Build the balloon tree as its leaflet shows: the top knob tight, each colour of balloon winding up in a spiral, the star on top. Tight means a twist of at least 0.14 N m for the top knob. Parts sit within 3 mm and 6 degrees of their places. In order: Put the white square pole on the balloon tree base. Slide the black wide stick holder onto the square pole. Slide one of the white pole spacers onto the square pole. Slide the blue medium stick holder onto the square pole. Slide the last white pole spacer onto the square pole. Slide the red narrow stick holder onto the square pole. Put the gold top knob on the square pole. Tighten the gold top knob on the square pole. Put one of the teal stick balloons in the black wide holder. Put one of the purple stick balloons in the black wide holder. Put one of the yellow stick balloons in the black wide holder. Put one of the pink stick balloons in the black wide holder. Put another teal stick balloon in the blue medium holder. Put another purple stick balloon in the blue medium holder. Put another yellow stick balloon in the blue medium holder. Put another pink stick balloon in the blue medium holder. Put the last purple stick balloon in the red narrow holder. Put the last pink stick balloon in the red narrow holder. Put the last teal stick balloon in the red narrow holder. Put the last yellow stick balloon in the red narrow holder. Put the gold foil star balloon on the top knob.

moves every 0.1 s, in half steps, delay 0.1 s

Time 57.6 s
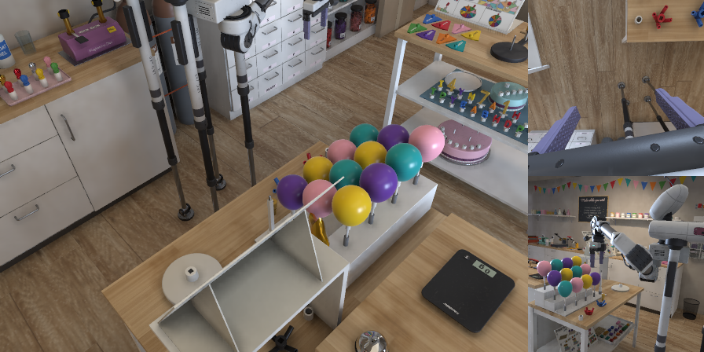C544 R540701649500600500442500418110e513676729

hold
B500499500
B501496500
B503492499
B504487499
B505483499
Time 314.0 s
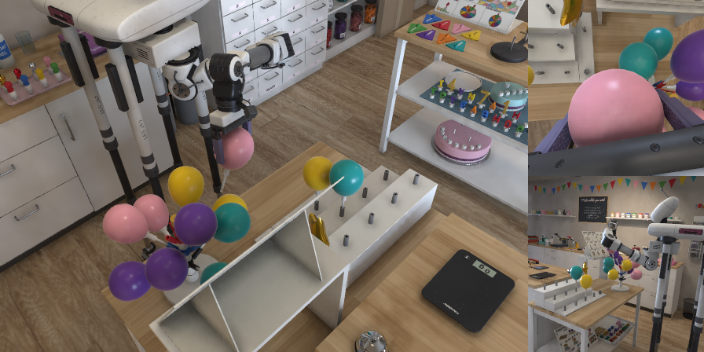C544 R471696474501597478441482421105e503672565

R418464431496538495500
R420466425494538494500
R423468425496538492500
R424470426496538492500
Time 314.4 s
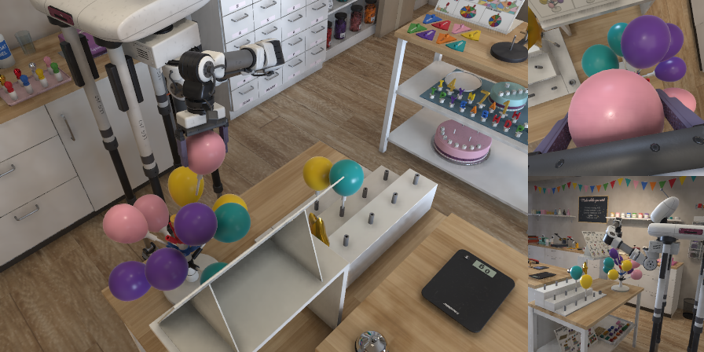C544 R454688460497597476420483442105e494668547

R425476429497538491500
R427486432498538489500
R430496439501536488500
R434506447503534488500
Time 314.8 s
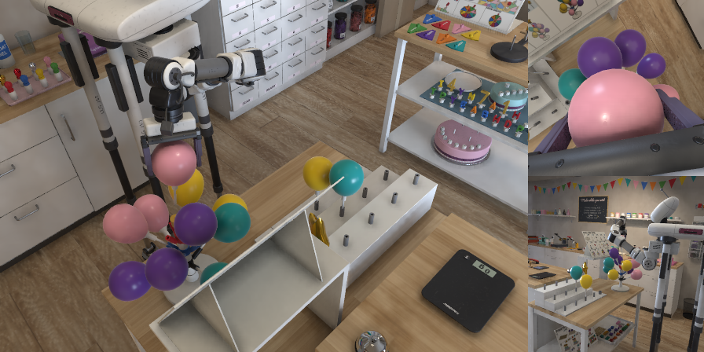C544 R438683445496597475407488467105e480665530

R441518456507534486500
R443528462508532484500
R448538470510532481500
R451544477513530480500
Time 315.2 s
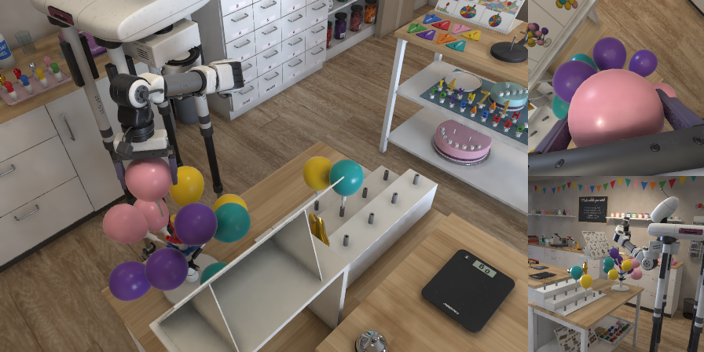C544 R425686435500598481400498490105e466666518

R452550478514530478500
R452552478514530478500
R455552477516530479500
R458550480515530481500
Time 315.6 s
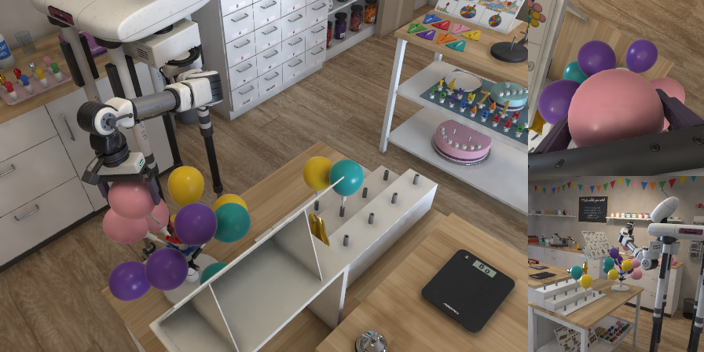C544 R415696430512599490402513514105e452669509

R470546487511524483500
R483540496509518487500
R494524501504510493500
hold
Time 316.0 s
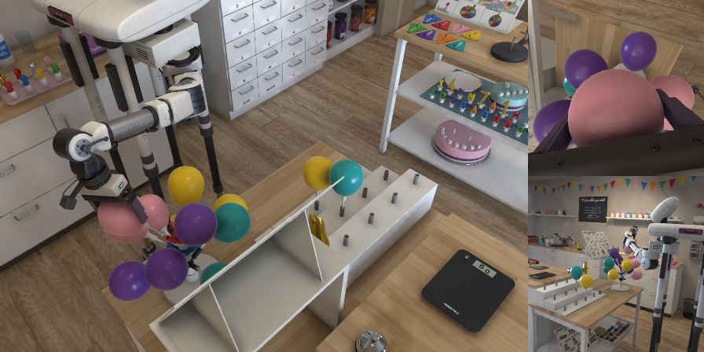C544 R408706427523597496408523532105e441673504

R502500501500500500500
hold
R500502500
R504508501
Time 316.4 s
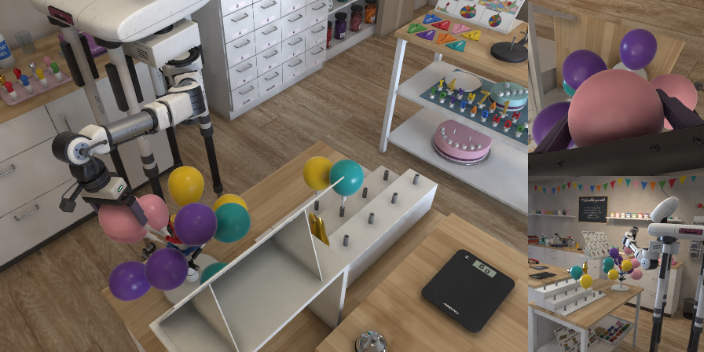C544 R408707427524597496409523534105e441674503

R509512501503500499500
R509516504
R506518506
R506518506
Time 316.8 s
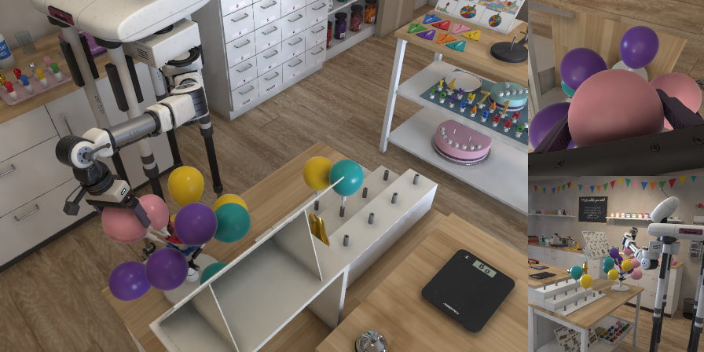C544 R409710428524597497409523534105e442675503

R507520507
R510524507
R510528507501498498500
R510530507502500497500
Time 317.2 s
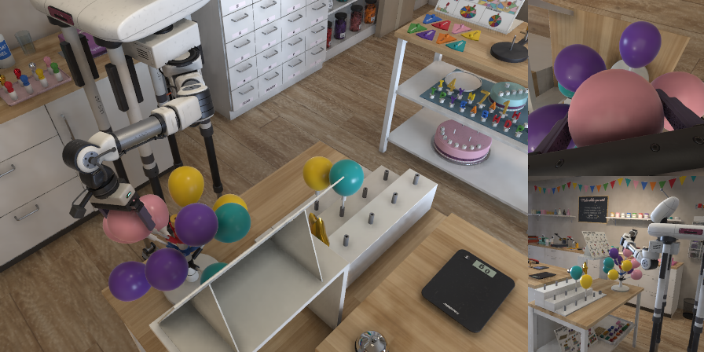C544 R411715429524597497409523534105e446676504

R507530507504500498500
R506518506502500497500
R503506502
hold
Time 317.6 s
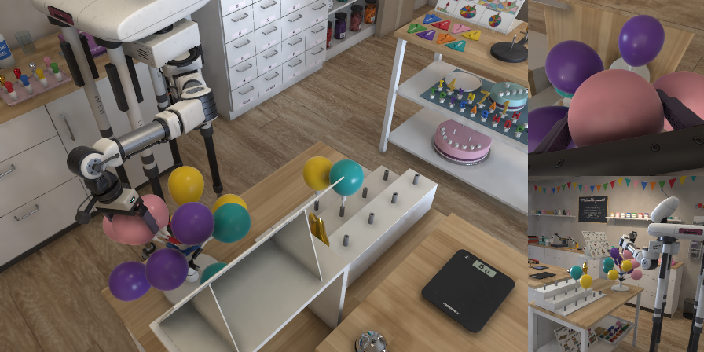C544 R412719430525597499409524534105e449678504

hold
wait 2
R503504499501500498514
hold
hold
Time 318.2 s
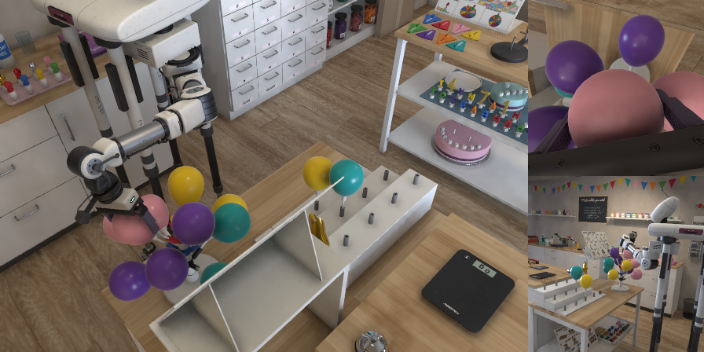C544 R412719430525597499409524534105e449678504

R502502501
R502494508
R504484522
R503466528
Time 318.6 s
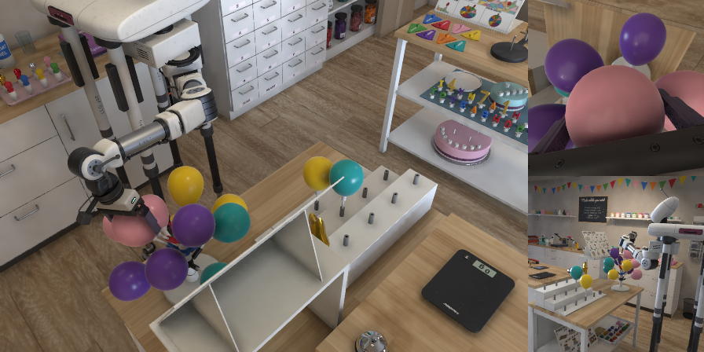C544 R413719431526597499409524534110e449678504

R496448524
R489434517
R486426514
R506438521499498502500
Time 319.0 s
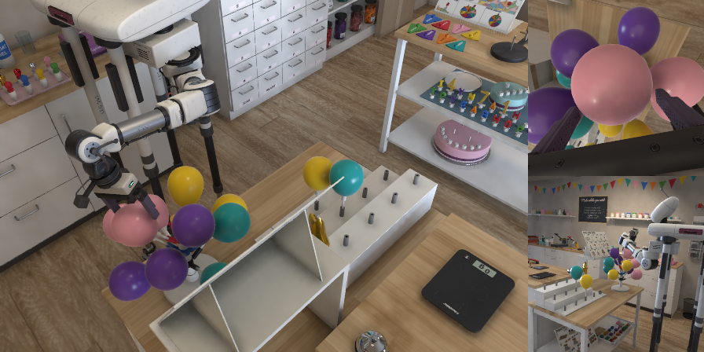C544 R412709436526597499409525534110e450673507

R539464538499492504500
R575492550501486506500
R591508555500484507500
R594516557500482507500
